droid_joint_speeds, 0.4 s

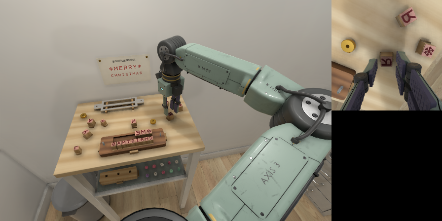R joints 70 108 -82 105 -71 93 11, 682 -121 56, 0 0 -100, 43 -90 0, 31. Torso joints 580. Base. Camera 237 -16 475, 72 -14 -68, -19 -98 0

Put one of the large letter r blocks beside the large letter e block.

[0.01, -0.01, -0.02, 0.02, -0.02, -0.02, 0.01, 0.74, -0.001, 0.000, 0.000, 0.000]
